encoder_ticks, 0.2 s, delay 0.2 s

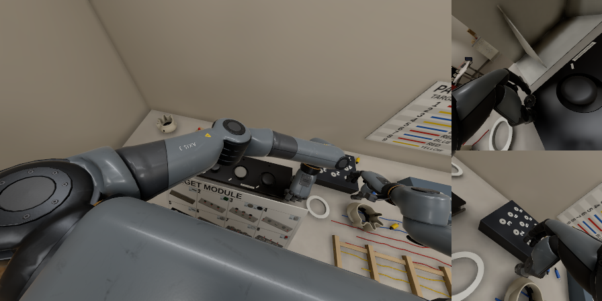R joints 38 104 -90 118 -2 -17 102, 451 -399 107, 0 1 -100, 100 2 0, 52, tips 17 12 124, 27 81 124, 6 81 125, -13 40 67. L joints 75 -12 -86 47 111 -88 -117, 378 -177 57, 0 0 -100, 100 -10 0, 23, tips 17 -19 123, 26 -73 125, 6 -44 75, -13 -40 67. Torso joints 744. Base. Head 17 57. Camera 117 20 685, 52 16 -84, 29 -96 0
2479,3229,1023,3391,2021,1859,3206,52,17,12,124,27,81,124,6,81,125,-13,40,67,2897,1914,1069,2581,3311,1052,717,23,17,-19,123,26,-73,125,6,-44,75,-13,-40,67,744,0,0,2048,2243,2700

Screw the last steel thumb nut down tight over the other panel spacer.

2477,3228,1024,3390,2018,1859,3209,52,17,13,124,27,81,124,6,81,125,-13,40,68,2876,2032,1070,2734,3334,1203,942,23,17,-19,123,26,-73,125,6,-44,75,-13,-40,67,745,0,0,2048,2243,2700
